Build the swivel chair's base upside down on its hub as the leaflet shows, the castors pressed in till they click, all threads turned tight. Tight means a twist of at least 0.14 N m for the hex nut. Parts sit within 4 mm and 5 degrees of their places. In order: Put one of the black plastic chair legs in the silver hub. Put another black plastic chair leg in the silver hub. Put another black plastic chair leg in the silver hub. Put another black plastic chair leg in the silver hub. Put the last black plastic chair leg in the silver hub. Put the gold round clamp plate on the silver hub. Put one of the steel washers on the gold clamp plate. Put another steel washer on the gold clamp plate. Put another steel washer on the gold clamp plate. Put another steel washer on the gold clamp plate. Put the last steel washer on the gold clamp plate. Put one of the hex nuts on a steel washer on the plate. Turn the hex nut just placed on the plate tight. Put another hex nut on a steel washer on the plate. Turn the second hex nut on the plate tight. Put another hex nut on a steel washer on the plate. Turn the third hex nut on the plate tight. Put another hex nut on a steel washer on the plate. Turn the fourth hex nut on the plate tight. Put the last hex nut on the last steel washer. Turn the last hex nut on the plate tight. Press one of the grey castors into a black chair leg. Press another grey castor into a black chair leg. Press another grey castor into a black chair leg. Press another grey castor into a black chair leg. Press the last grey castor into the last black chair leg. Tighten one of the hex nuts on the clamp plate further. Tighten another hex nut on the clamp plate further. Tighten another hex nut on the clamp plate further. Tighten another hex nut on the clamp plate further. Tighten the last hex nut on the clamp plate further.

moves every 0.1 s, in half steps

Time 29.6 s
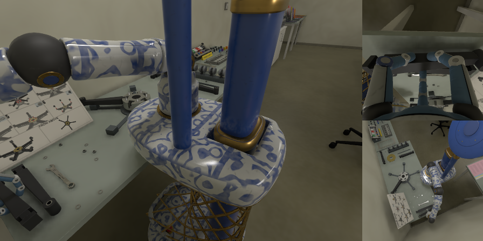C534 R372615322513597518455489588035t500474645i520507644m475516646e435521334

R501440502
R501456502
R500478500
R500492500
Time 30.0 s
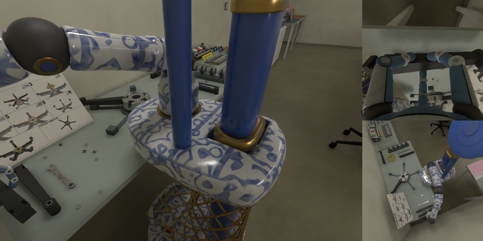C534 R372606322512598518454489588035t500474645i520507644m475516646e437515334

hold
hold
B496498500
B485493500
B471486500
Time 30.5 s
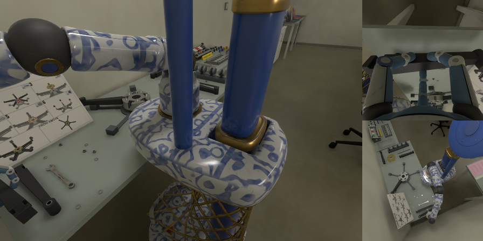C534 R374606322513597518455489588035t500474645i520507644m475516646e439515334

B461481500
B461481500
B469485499
B483492499
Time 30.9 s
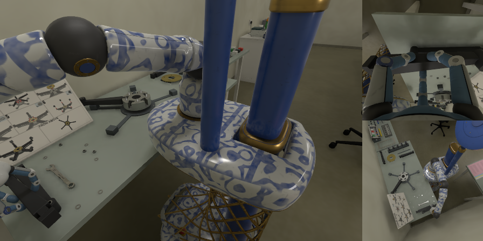C534 R392606319512597518455489588035t500474645i520507644m475516646e456515331

hold
hold
hold
hold
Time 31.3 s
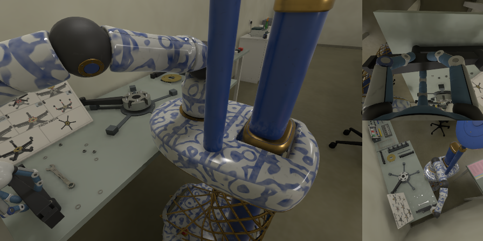C534 R392606319513597518455489588035t500474645i520507644m475516646e457515331

hold
hold
R502484510497492500500
R507468524496484498500
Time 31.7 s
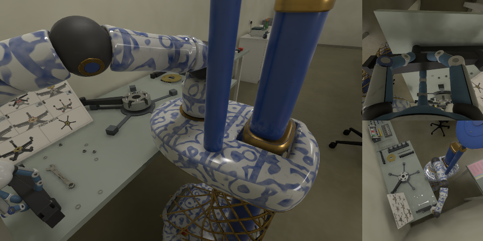C534 R393605320513598518453490588035t500474645i520507644m475516646e457514331

R515462548494474499500i494502498m511491495
R519464572492466499500
R526470592490460500500
R528474602490458500500
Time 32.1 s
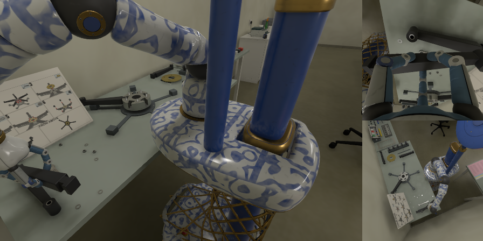C534 R396598333509599514434495575035t500474645i520508644m475516646e462498337

R529480604492456499500
R528484605492456499500
R528486605493456500500
R530486606493454500500e509448562
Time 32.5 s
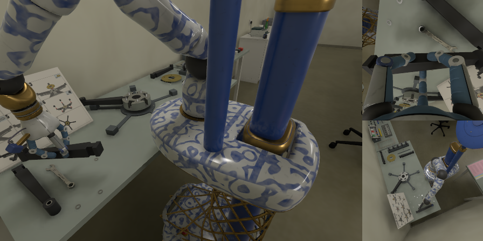C534 R401595352505599510416499554035t500474645i520508643m475516646e464483350

R530488606494454502500
R528488605494456502500
R528488605494456502500
R528488605494454502500
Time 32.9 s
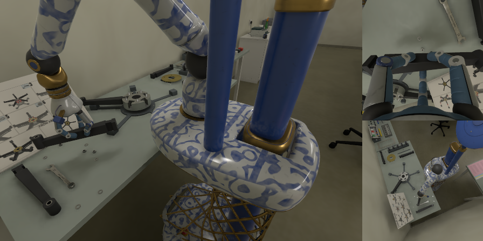C534 R408593377500600505402500520035t500474645i520508643m475516646e466474365

R529488604495454503500
R529488604496456505500
R529488604496456505500
R528490605498454504500
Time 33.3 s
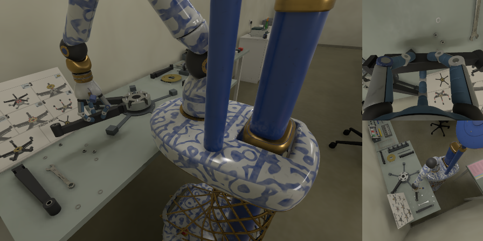C534 R413591396496600501400497491035t500474645i520508643m475516646e469468382

R528490605498454504500
R528492605496454505500
R528498605497456507500e513500567
R528504602499456508500e509506565
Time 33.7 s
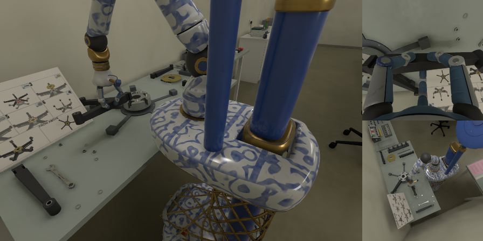C534 R419590422492600496411491456035t500474645i520508643m475516646e472466398

R524516586500460507500
R520526569499466506500
R510532539500480503500
R505528514501490502500
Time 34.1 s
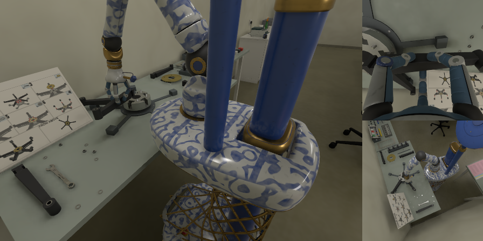C534 R423595436490599492424487436035t500474645i520508643m474515646e471470410

R500516500
Rt500504499i495501499m513493495
hold
hold
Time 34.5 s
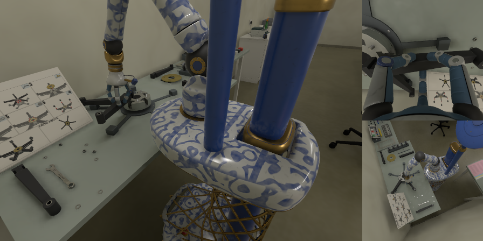C534 R423597436489599493425487435034t500476645i520507643m475516646e470471411

hold
Rm512492495
R498498501494502495500
R494496499482504485500i494501499
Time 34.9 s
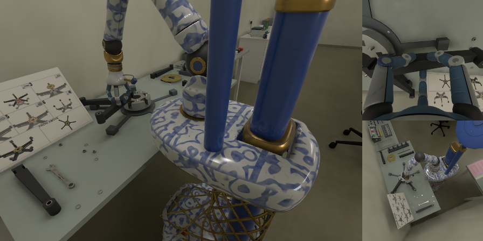C534 R423597436492599490424487436034t500476645i520507643m475516646e470471411

R493498500480504482500
R497502500i494502498
R500506500497502495500
R500508500
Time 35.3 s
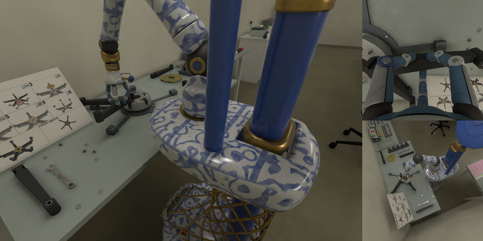C534 R422598436499598482422488439034t500476645i519507643m474515646e466475413

R498512501499500498500
R499512498
R498510501
R498508504
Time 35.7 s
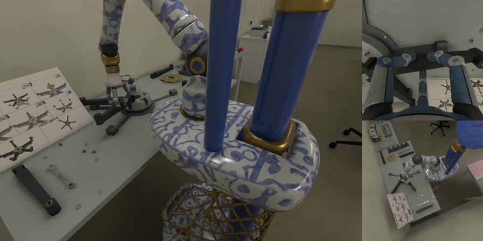C534 R422601436500598482422489439034t500476645i519507643m474515646e464477414

R497506507500498500500m513492495
R496504505500496500500
R497504502501496502500
R500506500502496506500
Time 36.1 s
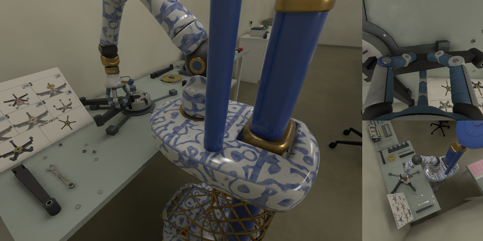C534 R421602437500598482423489437034t500476645i519508643m474516647e463478415

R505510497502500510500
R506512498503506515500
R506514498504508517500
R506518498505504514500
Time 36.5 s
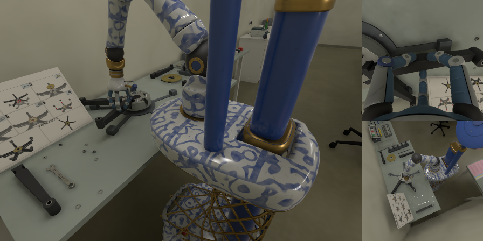C534 R422605436489598485423482439034t500476645i520508643m475516647e466476417

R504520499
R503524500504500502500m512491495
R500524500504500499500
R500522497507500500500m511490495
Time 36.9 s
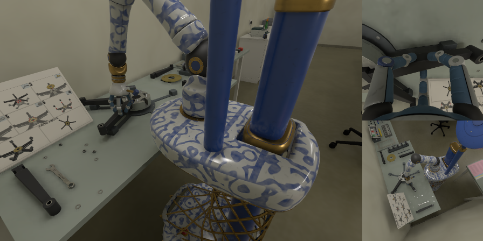C534 R422611436488599488423483438034t500477644i520508644m475517647e465478419

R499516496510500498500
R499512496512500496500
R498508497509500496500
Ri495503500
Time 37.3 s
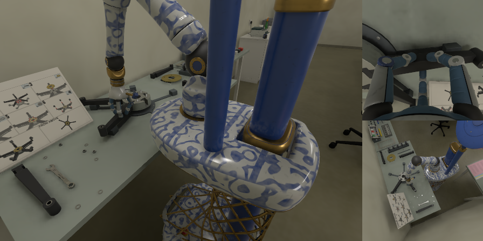C534 R422613435490599495423489437033t500476645i519507642m474515647e461479415

R500500500
Ri496503500
hold
Rm512491495
R503500500
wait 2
Rt500502499i498502500m506495498
Rt500499500i499500500m501500500
Ri501501500m499500500
Rt500498500i502501500m499500500
Rt500498500i503502500m499501499
Rt500497500m498501499
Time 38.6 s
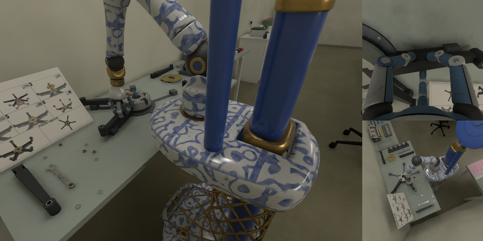C534 R422613435490599496423489437038t500474645i520508643m472517647e461479415

Rt500493501i508507502m495503500
Rt500492501i508508503m496502500
Ri508507503m498500500
Rt500496501i505505502m500499500
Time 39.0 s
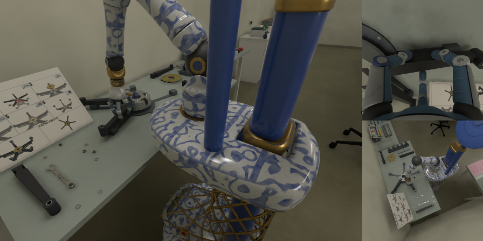C534 R422613435490599496423489437052t500466646i528515646m468519646e461479415

hold
hold
hold
hold
R500482500
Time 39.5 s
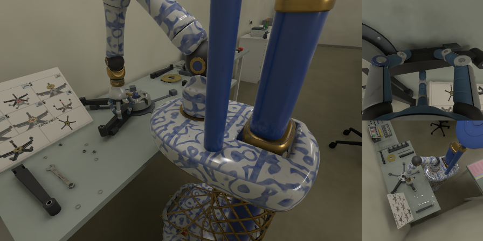C534 R422613435490599496423489437055t500464647i531517647m469518646e461479415

R503462500
R514444510500508500500
R527440525499518498500
R547452545498528497500e535472490
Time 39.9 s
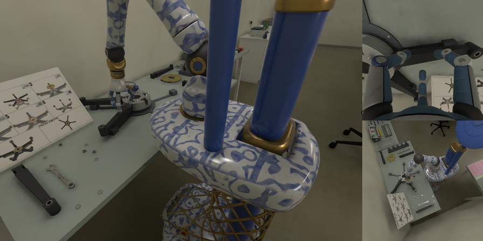C534 R424604437490599496420489440055t500464647i531517647m469518646e467473411

R563470561497536495500
R572484567497538495500
R575490572498538497500
R575496572498538497500
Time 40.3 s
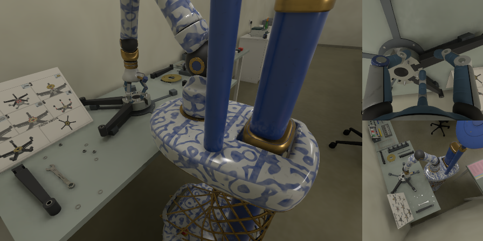C534 R437598450491600496408491462056t500464647i531518647m469518646e474470414

R574498570498538497500
R574500570499536496500
R574500570499536496500
R575500572499538496500e507512531
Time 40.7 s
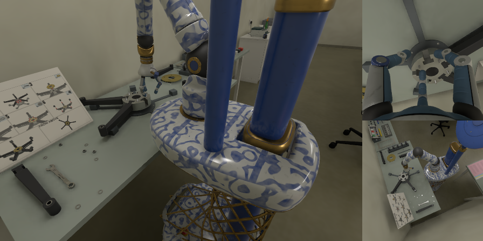C534 R453598465493600497401492489056t500464647i531517647m469518646e478471422

R574500570498538497500e506514533
R572500571499538496500
R574500570499538496500
R574500570499538496500
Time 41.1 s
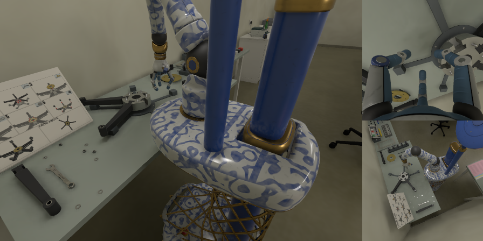C534 R471598482495600497402495520056t500464647i531518647m469518646e480474429

R574498570500536497500
R574500570500536497500
R574500570500538497500
R575500572500538497500
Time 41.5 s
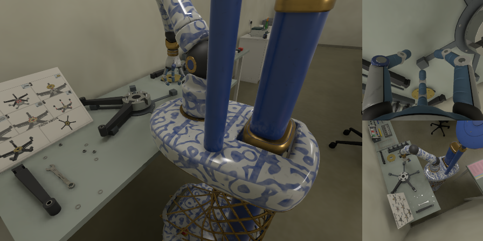C534 R487598497496600498411497546056t500464647i531518647m469518646e483479439

R572498571500538497500e511534544
R574500570500538497500e512538545
R572502571502538496500e518542546
R575504572502538496500e523544547
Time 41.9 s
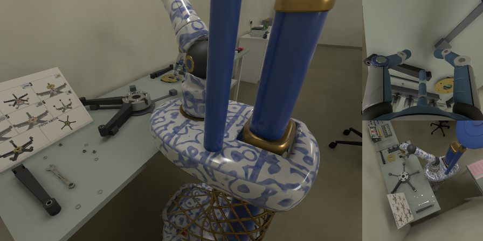C534 R502598512498600498427499569056t500464647i531518647m469518646e487487449

R575506572503538498500e527550549
R574512570502536499500
R569520567500536497500
R554534552503530498500
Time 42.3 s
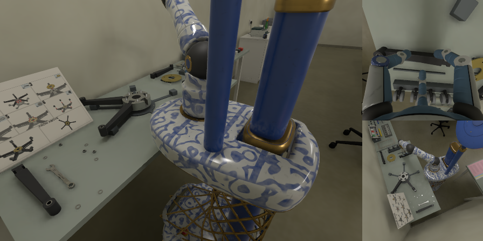C534 R518601526499600499449501586056t500464647i531518647m469518646e493499459

R534546535503524498500
R517544517
R505536507
R500520500
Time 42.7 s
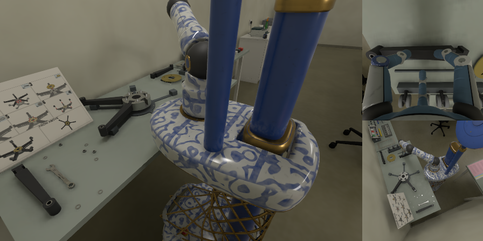C534 R522610531500600499458501591056t500464647i531518647m469518646e497508464

hold
hold
hold
R502508496500502500500
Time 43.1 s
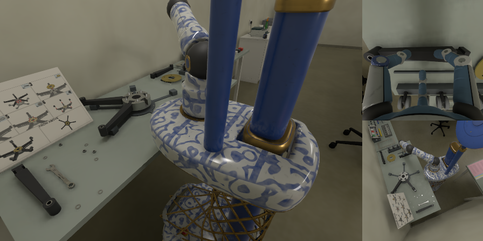C534 R522611531500600500458500591056t500464647i531518647m469518646e496508464

R505518494
R504526495500500500500
R503526498
R502526499
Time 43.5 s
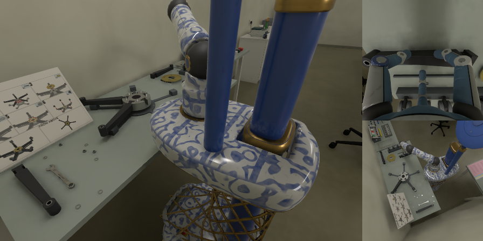C534 R523616530500600500458500591056t500464647i531518647m469518646e497510465

R500524500
R499526498
R500524500
R500514500
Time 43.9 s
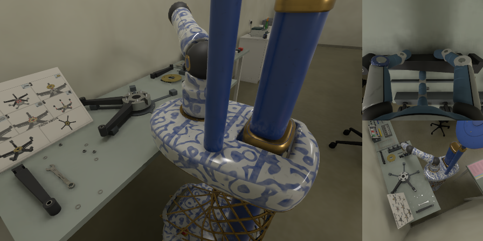C534 R523621530500600500458500591056t500464647i531518647m469518646e497513467

hold
hold
R500500500t500503500i498499500m502499500
Rt500508500i493496500m507496500
Rt500512500i490494500m510494500
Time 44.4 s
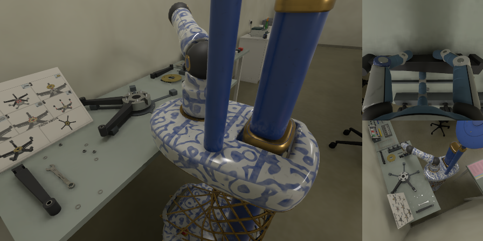C534 R523622530500600500458500591047t500469647i527515647m472516647e498514467

Rt500512500i490494500m510494500
Rt500500499i499500499m501499499
Rt500501498i496499497m506497497
Rt500502498i494499497m508495496
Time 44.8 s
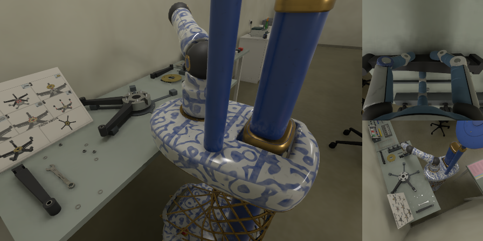C534 R523622530500600500458500591040t500473646i524512646m474515647e497514467

Rt500506499i493498498m509494497
Rt500506498i492498498m510494497
Rt500507498i491498498m511493496
Rm512493495
R500496500
R500480500i492499497
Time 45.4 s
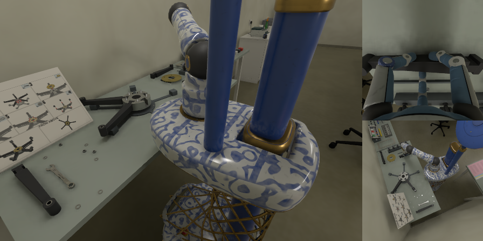C534 R523621530500600500458500591036t500476646i522511646m474515646e498514467

R499460498i492500497m511493496
R495434496500494500500e488462484
R485416493499484498500i492500497m512492495
R459420480498466497500
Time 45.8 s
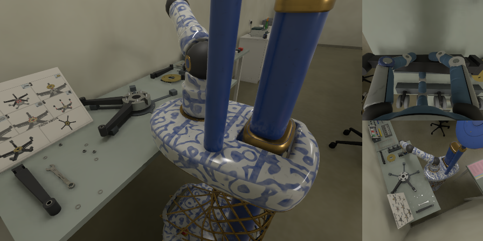C534 R521607529501600500451500587035t500476646i521511645m474514647e495506463

R431436465498452494500
R415450455497444492500i493501498
R407460451494442492500
R407466451493442493500
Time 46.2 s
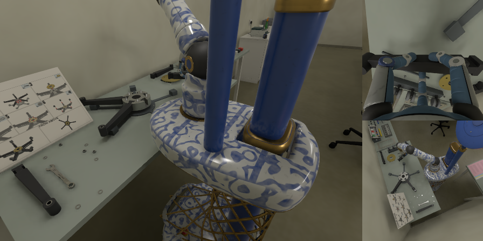C534 R503598520506600499421505561036t500476646i521511645m473514647e486494453

R405470449494442495500e451466451
R404474450494444495500e454470452
R404476450493444493500e459476453
R404480450491444494500
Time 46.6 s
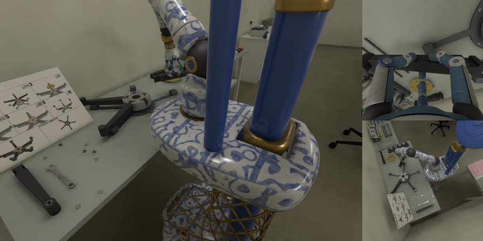C534 R484592509511599498403511524036t500476646i520511645m473515647e477487442

R407488451491444494500
R417502458492450496500
R434518466492458496500
R462526480493474497500
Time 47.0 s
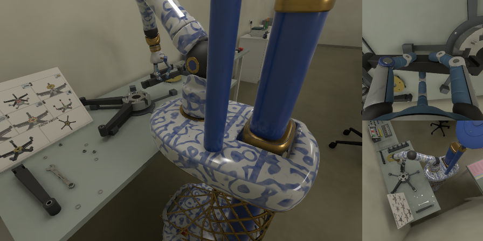C534 R469593502515599497401515492036t500476646i520511645m473515647e471486436

R487528495497488500500t499504498i494502498
R500518500
hold
Rt500505498i492496497m513493495
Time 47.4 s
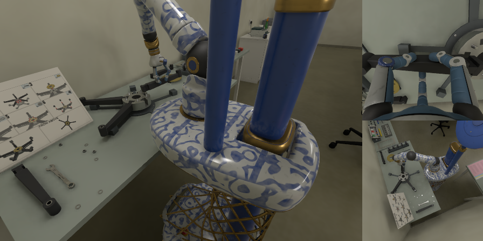C534 R467597501516599497402515486036t500476645i521512645m473515647e469488437

R500498500
hold
R504504499502498503500
R508508497503494505500i493499498
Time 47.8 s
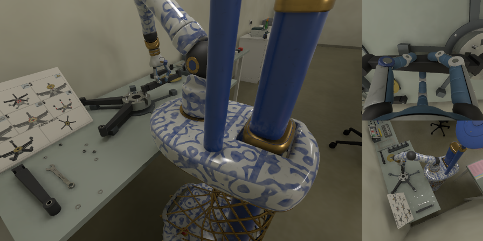C534 R468598501514599498402514485034t500477645i520509645m474515647e470487437

R506510498i493500498m512492495
R500510500498498501500
R498512501m512491495
R498512501499500498500i493501498
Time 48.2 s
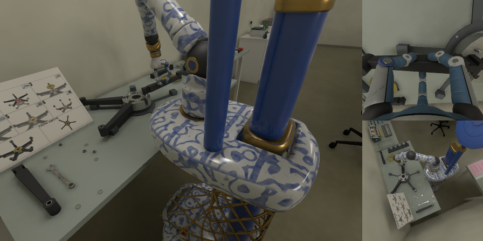C534 R468601501514599497402513484034t500477645i520510645m474515647e470488438

R497510500
R496506501
R494504502500502500500
R496504501501504502500
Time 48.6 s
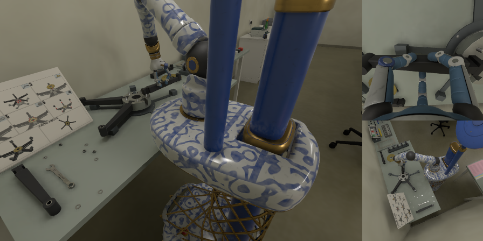C534 R467603501514599497402514485034t500477645i520509645m473515647e469490439

R500506500504504502500i493502498
R504508499506502505500
R505510497510498508500
R504510495514494510500m512491495
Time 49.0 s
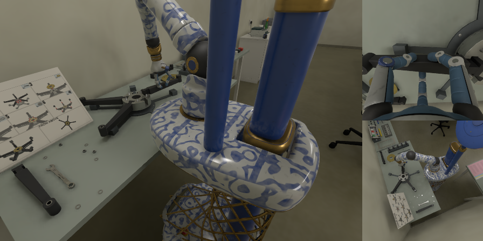C534 R467605501510599503402510485034t500477645i519510645m473515647e470489439

R502514496513494508500
R503518498509496506500
R502524499503498505500i493502498
R502524499499500506500i494498498m514494495
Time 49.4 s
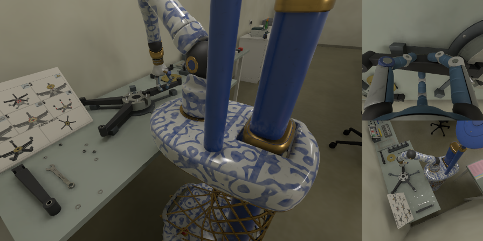C534 R468610500505600508402506483034t500477645i519510644m473514647e472487439

R503524500496502505500e505514518
R502520503496500508500e509514520
R504516502494500509500
R504508502492500510500
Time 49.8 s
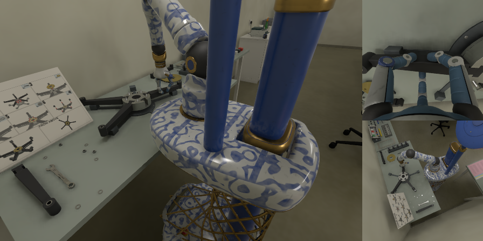C534 R468614501499600504401500484033t500477645i519509644m473515647e475490444

R503502500
hold
Rm512491495
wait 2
R502500499
R500500497500502500500
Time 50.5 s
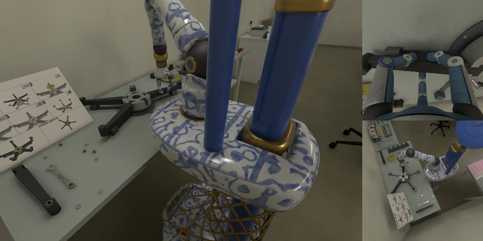C534 R468614501498600502401498484033t500478645i518508644m473515647e477490445

R500500497
R502502499t500503499i496500498m510494496
Rt500501500i499500500m503498499
R500500500t500499500i501500500m499500500
Rt500498500i501501500m499500500
R500500500t500498500i502501500m499501500
Rt500497500i502502500m499501500
Rt500493501i507505501m496503500
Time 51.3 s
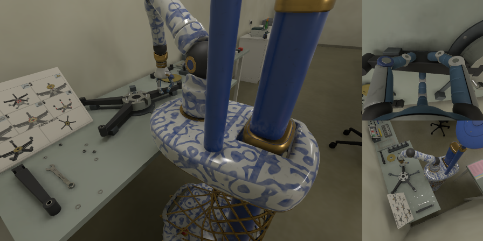C534 R468614500498600502401498485038t500475645i520509644m471516647e477490445

Rt500490501i509507502m495503500
Ri509507502m497502500
Rt500495501m500500499
Rm502499500
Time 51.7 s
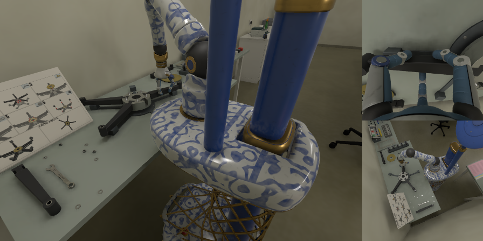C534 R468614500498600502401498484054t500466646i530516646m467519647e477490445

hold
Rt500499500i501501500
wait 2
R500480500
R498460497
